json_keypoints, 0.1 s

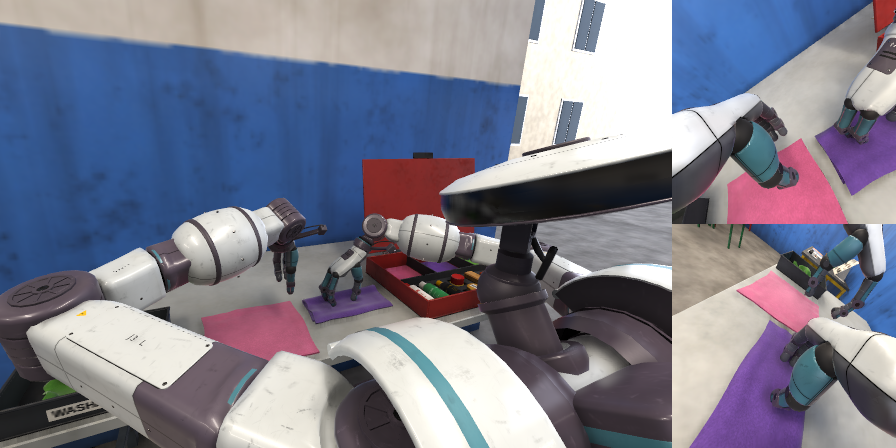R 772 -67 845, 0 2 -100, -1 100 2, 55, tips 21 20 153, 30 96 155, 6 96 154. L 785 115 933, 0 -4 -100, -100 6 0, 65, tips 21 -15 154, 30 -101 155, 6 -100 155. Base. Camera -59 343 1361, 87 -40 -28, -41 -91 2
{"right": {"points": [772.0, -68.7, 965.1, 772.3, -104.5, 844.5, 771.7, -29.2, 845.7], "thumb": [21.4, 20.2, 153.1], "index": [29.7, 95.6, 154.6], "middle": [5.9, 96.1, 154.5]}, "left": {"points": [784.7, 119.1, 1052.6, 742.1, 117.3, 932.6, 827.3, 112.2, 932.8], "thumb": [21.1, -14.8, 153.5], "index": [29.9, -100.6, 154.8], "middle": [5.8, -100.5, 154.7]}, "base": [0.0, 0.0, 0.000]}

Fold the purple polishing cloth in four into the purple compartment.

{"right": {"points": [772.2, -68.7, 961.1, 772.3, -101.8, 840.6, 771.7, -32.0, 841.6], "thumb": [21.4, 24.0, 153.1], "index": [29.7, 91.7, 154.5], "middle": [5.9, 92.1, 154.4]}, "left": {"points": [785.4, 118.8, 1052.1, 742.5, 117.2, 932.2, 827.6, 112.1, 932.1], "thumb": [21.2, -14.2, 153.4], "index": [30.0, -101.1, 154.9], "middle": [5.8, -100.6, 154.7]}, "base": [-0.1, 0.1, 0.000]}
